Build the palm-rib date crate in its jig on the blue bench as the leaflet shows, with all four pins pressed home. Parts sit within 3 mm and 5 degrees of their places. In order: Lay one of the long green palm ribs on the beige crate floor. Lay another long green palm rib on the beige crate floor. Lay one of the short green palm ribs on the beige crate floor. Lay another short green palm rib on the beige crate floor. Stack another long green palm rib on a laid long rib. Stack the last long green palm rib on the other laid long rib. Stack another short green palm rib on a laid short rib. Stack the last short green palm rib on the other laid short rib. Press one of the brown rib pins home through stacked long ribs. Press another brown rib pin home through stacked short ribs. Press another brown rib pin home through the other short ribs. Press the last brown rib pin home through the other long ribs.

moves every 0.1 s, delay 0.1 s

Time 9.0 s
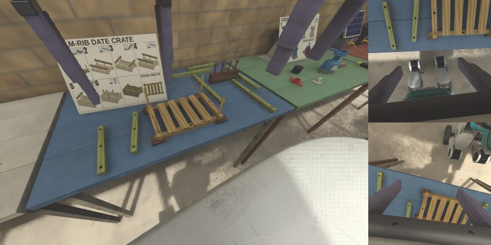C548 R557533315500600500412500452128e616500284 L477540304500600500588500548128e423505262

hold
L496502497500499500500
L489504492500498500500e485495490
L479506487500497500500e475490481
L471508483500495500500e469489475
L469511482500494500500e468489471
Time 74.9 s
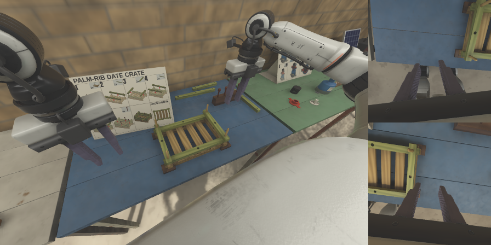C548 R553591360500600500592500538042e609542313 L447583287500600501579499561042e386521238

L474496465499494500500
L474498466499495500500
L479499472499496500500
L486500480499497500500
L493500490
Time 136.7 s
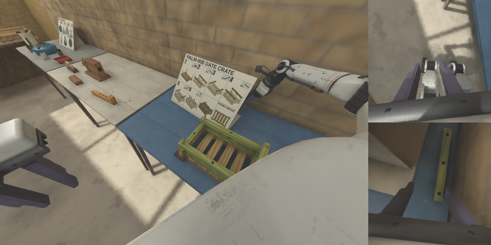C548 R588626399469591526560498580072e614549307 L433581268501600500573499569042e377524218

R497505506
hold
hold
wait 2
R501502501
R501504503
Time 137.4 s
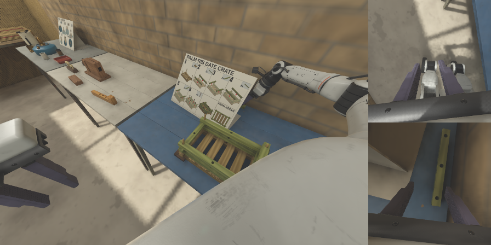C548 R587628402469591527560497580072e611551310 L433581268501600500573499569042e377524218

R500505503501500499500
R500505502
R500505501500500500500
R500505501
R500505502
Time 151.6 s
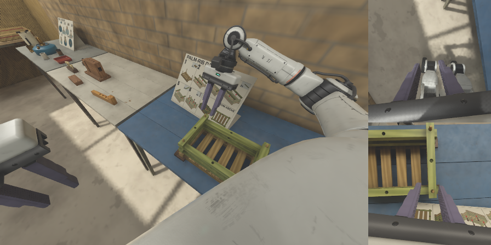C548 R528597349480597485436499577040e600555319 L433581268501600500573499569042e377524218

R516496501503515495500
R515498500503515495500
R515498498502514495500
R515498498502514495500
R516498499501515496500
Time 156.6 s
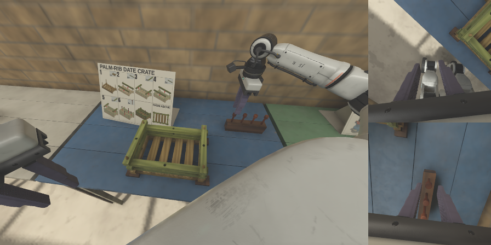C548 R563606360500600500512500599036e615549307 L433581268501600500573499569042e377524218

hold
hold
hold
R500503500
R500507499
R499511498
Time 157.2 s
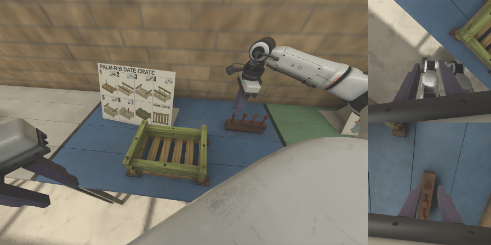C548 R563608360500600501512499599036e615549306 L433581268501600500573499569042e377524219

R499512498
R500511498499500500500
R501508499
hold
hold
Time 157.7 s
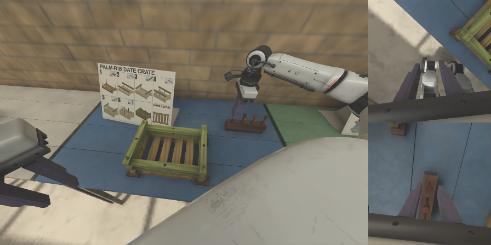C548 R563613359500600500512500599036e615549306 L433581268501600500573499569042e377524219

R500500500500500500464
hold
hold
hold
hold
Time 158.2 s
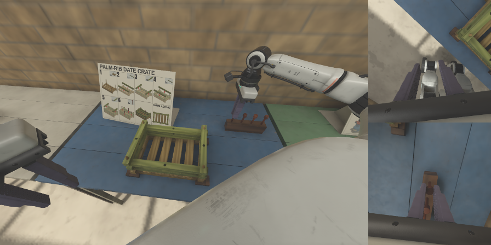C548 R563613359500600500512500599016e615549306 L433581268501600500573499569042e377524219

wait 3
R500496500
R501491500
R501486500
R500483500
R500482500
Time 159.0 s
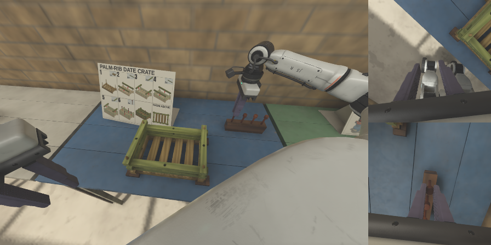C548 R563608359500600500512500599016e615548306 L433581268501600500573499569042e377524219

R499482500
R499482500
R499483500
R499486500
R500490500500500500500
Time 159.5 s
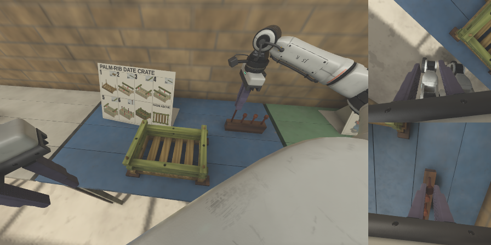C548 R562598359500600500512500599016e614548307 L433581268501600500573499569042e377524219

R500494500
hold
hold
hold
R495493499
R488485498
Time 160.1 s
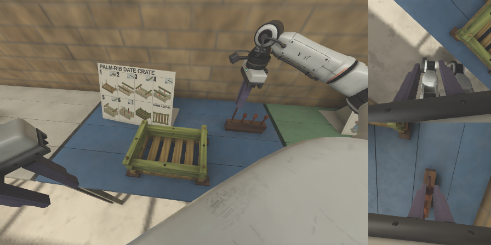C548 R562597359500600500512500599016e614548308 L433581268501600500573499569042e377524219

R480477496
R474472494e483499517
R470472492e483490517
R468475490e480489518
R464482489e478491518
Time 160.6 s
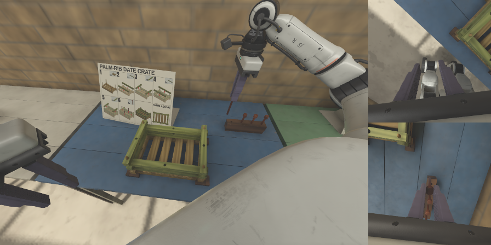C548 R551584356500600500512500599016e606547315 L433581268501600500573500569042e377524219

R461490488e477492517
R459495489e479488515
R458498489e479484513 Le500499500
R458499488e479481511
R458500487e478479510
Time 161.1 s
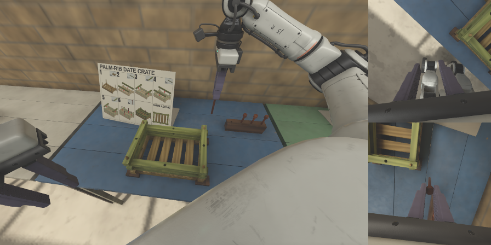C548 R527579349501600500512500599016e591538326 L433581268501600500573500569042e377524219

R458499487e474480510
R459499488e471487510
R459499488e469490509
R459500488e469487507
R461508489e469492506
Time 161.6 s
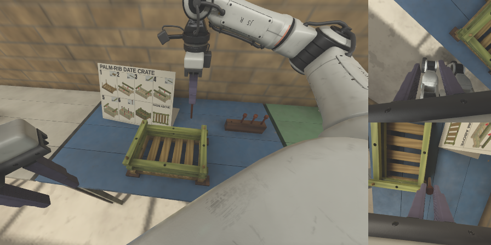C548 R506578343501600500512500599016e577531330 L433581268501600500573500569042e377524219

R465516490e473500505
R474518493
R483515495
R492509497501500501500
hold
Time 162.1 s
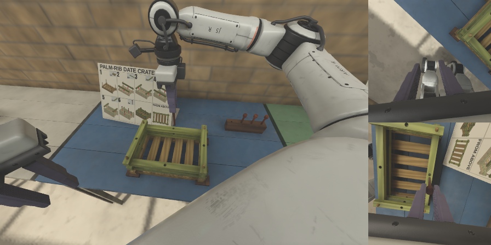C548 R489586338501600500512500599016e563530333 L433581268501600500573500569042e377524219

hold
hold
hold
R500501501
R499502501
R499504501
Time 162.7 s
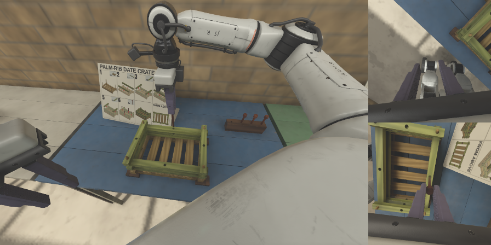C548 R489586338500600501512499599016e563530333 L433581268501600500573499569042e377524219

R500505501
R500506501
R500506500
R500506500
R500505500
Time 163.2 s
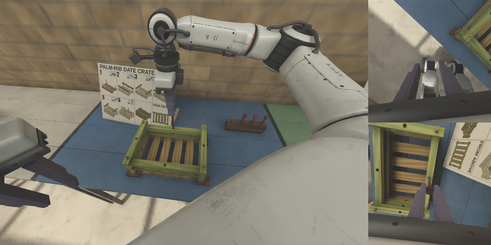C548 R489589339500600501512499599016e563532333 L433581268501600500573499569042e377524219

R500505500
R500505500
R501506500
R501506500
R500505500
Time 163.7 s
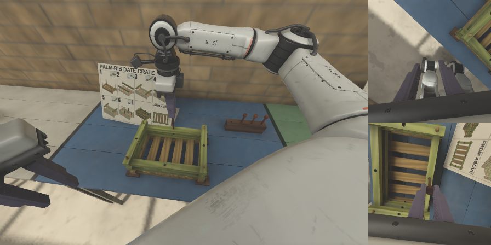C548 R489592339500600501512499599016e564533333 L433581268501600500573499569042e377524219

R499505500
R499506500
R500506500
R500506500
R500506500
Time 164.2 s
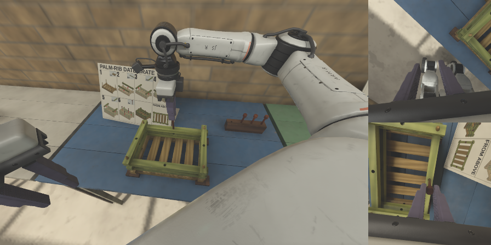C548 R489595339500600501512499599016e564535333 L433581268501600500573499569042e377524219

R500506500
R500505500
R499505500
R499506500
R500506500
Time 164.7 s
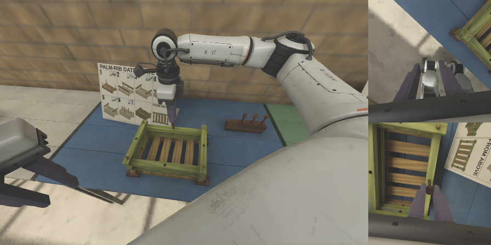C548 R489598339500600501512499599016e564536333 L433581268501600500573499569042e377524219

R500505500
R500506500
R500507500
R500508500
R500507501
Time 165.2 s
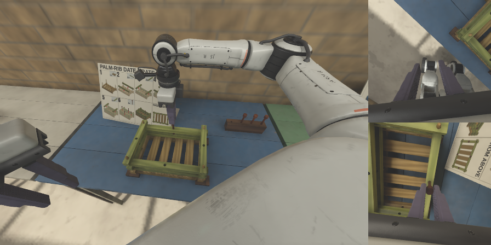C548 R489601339500600501512499599016e564537333 L433581268501600500573499569042e377524219

R500499500
R500499500
hold
hold
hold
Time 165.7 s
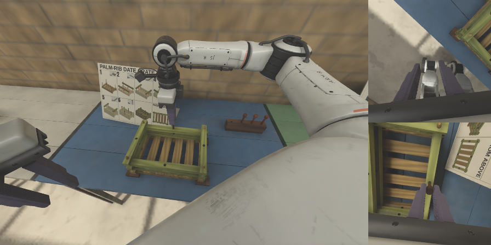C548 R489602339500600501512499599016e564538333 L433581268501600500573499569042e377524218

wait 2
R500501500
R500504500
R500507500
R500510500
R501512500
R501512500
R501511500
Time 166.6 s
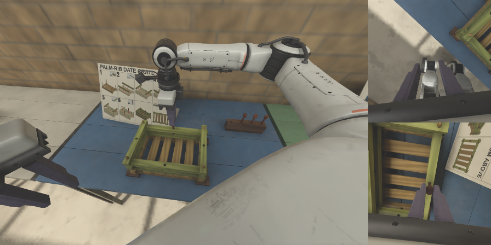C548 R489603339500600501512499599016e564538334 L433581268501600500573499569042e377524219

R500510500
R500510500
R500510500
R500510500
R500511500
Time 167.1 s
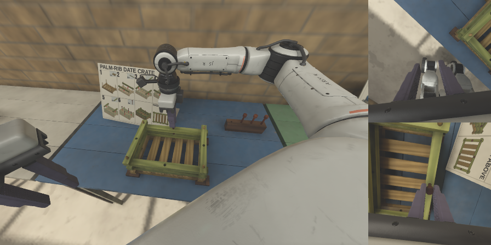C548 R488606339500600501512499599016e564540334 L433581268501600500573499569042e377524219

R501511500
R501511500
R501511500
R501511500
R501511500
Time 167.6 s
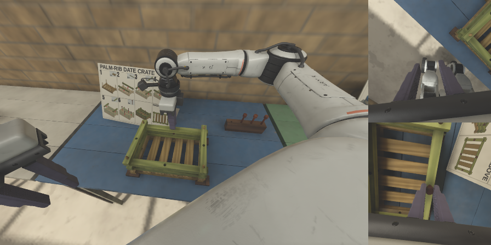C548 R489610339500600501512499599016e564542334 L433581268501600500573499569042e377524219

R501511500
R500510500
hold
hold
hold
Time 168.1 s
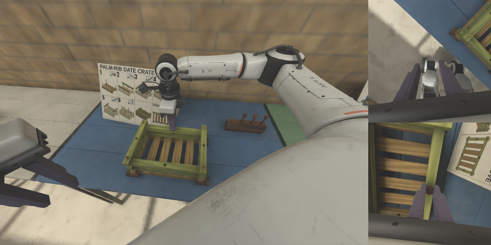C548 R488612339500600501512499599016e564542334 L433581268501600500573499569042e377524219

R501505500
R501506500
R501507500
R500507500
R500507500
R500507500
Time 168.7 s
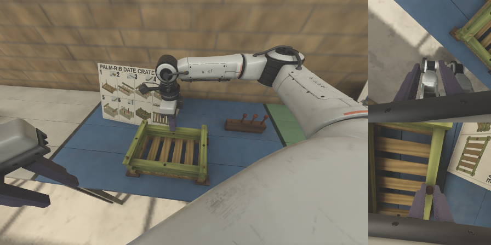C548 R488613339500600501512499599016e563543334 L433581268501600500573499569042e377524219

R501507500
R500508500
hold
hold
R500509500
R501510500
R501512500
R500513500
R500514500
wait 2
R501511500
R501509500
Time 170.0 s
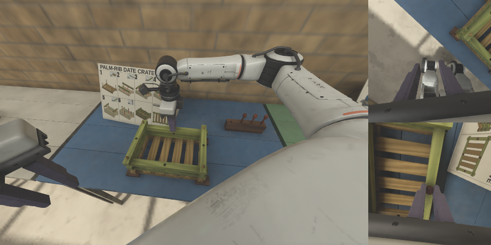C548 R488613339500600501512499599016e563543334 L433581268501600500573499569042e377524219

R501506500
R501503500
R501500500
R501497500
hold
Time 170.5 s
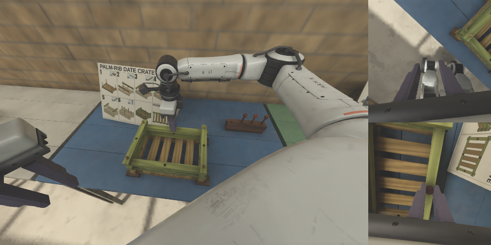C548 R489613339500600501512499599016e564543333 L433581268501600500573499569042e377524218

hold
hold
R500500500
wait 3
R500499500500500500520
hold
hold
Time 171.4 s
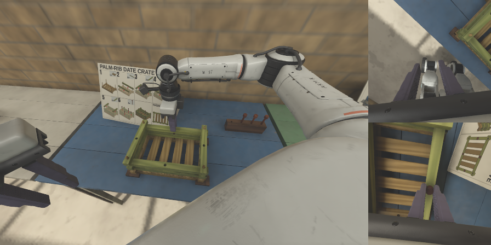C548 R489613339500600500512500599016e564543333 L433581268501600500573499569042e377524218

hold
hold
hold
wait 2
R500490500
R502479501499500500500
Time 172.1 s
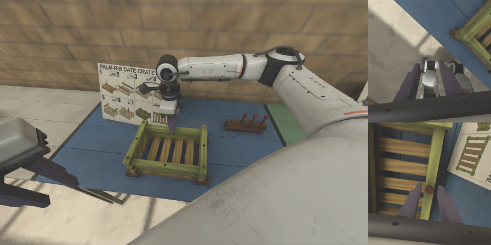C548 R489612339500600500512500599036e564542333 L433581268501600500573499569042e377524219

R511473503
R521472506
R532480509
R540490511
R543496511
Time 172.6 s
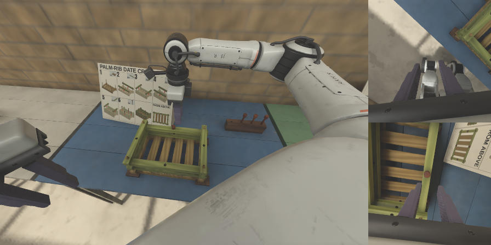C548 R498600341500600500512500599036e572538332 L433581268501600500573499569042e377524219

R543498509
R544499509
R544500510
R544502511
R544502510
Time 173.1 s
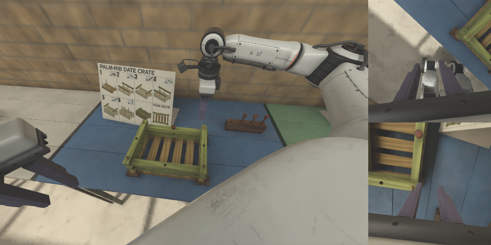C548 R524599347499600500512500599036e597539322 L433581268501600500573499569042e377524218

R544501509
R545501508
R544502509
R543502510
R544503511
